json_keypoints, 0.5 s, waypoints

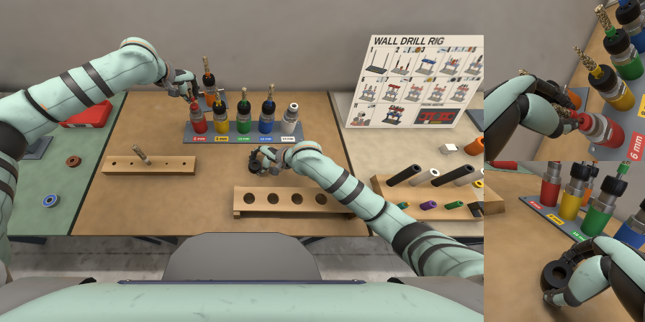R 410 -46 816, -16 44 -89, 94 34 0, 39, tips 12 12 105, 20 63 105, 5 63 105. L 574 157 961, 1 -3 -100, -86 50 -2, 9, tips 12 -28 104, 20 -50 105, 6 -49 105. Base. Head 0 56. Camera 106 0 1395, 49 0 -87, 0 -100 0
{"right": {"points": [429.3, -98.6, 922.4, 382.6, -56.0, 816.2, 437.7, -36.2, 816.1], "thumb": [12.2, 11.7, 104.8], "index": [19.9, 62.8, 105.4], "middle": [5.1, 62.9, 105.2]}, "left": {"points": [573.0, 160.8, 1080.5, 561.4, 164.8, 960.3, 586.5, 150.1, 960.9], "thumb": [12.0, -27.8, 104.3], "index": [20.1, -49.6, 105.4], "middle": [5.8, -49.3, 105.4]}, "base": [0.0, 0.0, 0.000], "head": [0.000, 0.979]}

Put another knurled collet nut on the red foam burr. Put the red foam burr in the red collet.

{"right": {"points": [429.5, -98.5, 922.1, 389.8, -53.4, 815.9, 431.0, -38.7, 815.8], "thumb": [12.5, 24.7, 103.3], "index": [19.1, 56.3, 104.4], "middle": [5.0, 57.3, 104.0]}, "left": {"points": [572.4, 161.3, 1071.8, 564.8, 163.1, 951.6, 582.0, 153.0, 952.0], "thumb": [13.0, -43.3, 99.1], "index": [18.3, -41.1, 102.4], "middle": [5.3, -42.1, 102.2]}, "base": [0.0, 0.1, 0.000]}
